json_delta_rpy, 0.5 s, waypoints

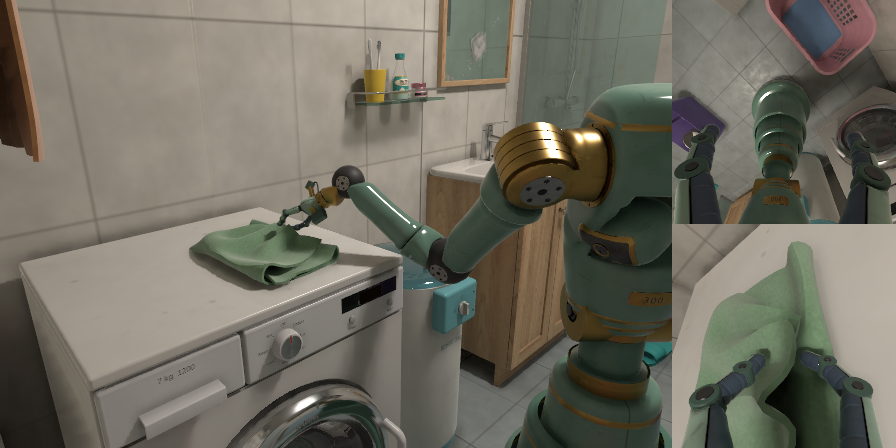R -239 -578 900, -19 -79 -58, -64 55 -54, 23, tips 0 -18 97, 0 16 97. L 358 -4 1022, 0 0 -100, 0 -100 0, 83, tips 0 50 96, 0 -49 97. Camera 711 -394 1204, -95 -8 -30, -7 100 -3

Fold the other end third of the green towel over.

{"right": {"position": {"x": -13.9, "y": 9.2, "z": 4.6}, "rotation": {"roll": -0.9, "pitch": -0.5, "yaw": 0.8}, "grip": 0.41, "thumb": {"thumb_x": 0.0, "thumb_y": -5.0, "thumb_z": 0.0}, "index": {"index_x": 0.0, "index_y": 6.0, "index_z": 0.0}}, "left": {"position": {"x": -0.1, "y": 0.1, "z": 0.1}, "rotation": {"roll": -0.1, "pitch": -0.1, "yaw": 0.0}}}
